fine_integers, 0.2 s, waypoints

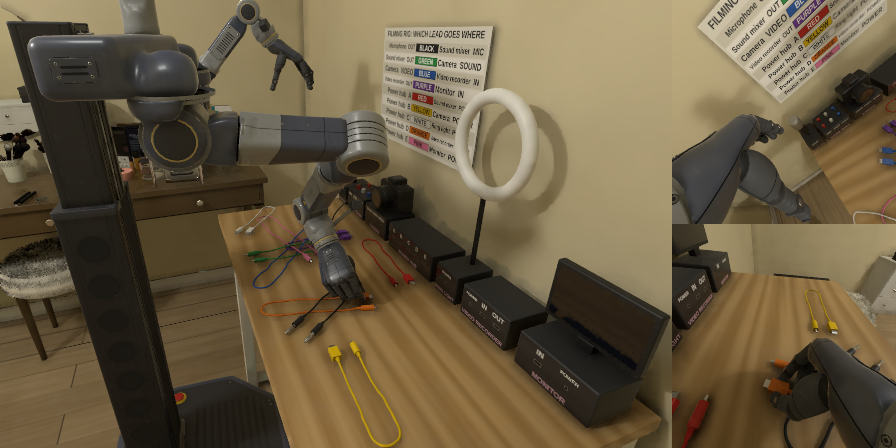R 420 -162 14, 48 -12 -87, -25 -97 0, 5, tips 16 32 124, 16 60 125, 6 43 73, -10 40 65, -21 39 58. L 389 414 414, 0 0 -100, -100 0 0, 96, tips 15 12 123, 21 -106 124, 4 -106 125, -13 -107 122, -28 -104 102. Base. Camera 131 -900 567, 27 87 -43, 96 -29 0
42025,-16206,1442,29544,-3735,7871,502,1644,3154,12447,1560,5963,12534,640,4349,7302,-978,4022,6498,-2111,3919,5849,38942,41410,41371,22196,-22194,-5,9600,1501,1197,12309,2112,-10564,12424,397,-10617,12530,-1257,-10691,12154,-2815,-10436,10223,0,0,0

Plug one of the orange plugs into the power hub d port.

42034,-16226,1394,29529,-3726,7859,0,1844,6354,10947,2160,2963,10934,640,4349,7002,-978,4022,6198,-2011,3919,5549,38950,41408,41374,22207,-22203,10,9600,1501,1195,12310,2112,-10562,12425,397,-10616,12531,-1258,-10692,12153,-2816,-10435,10223,-11,8,0
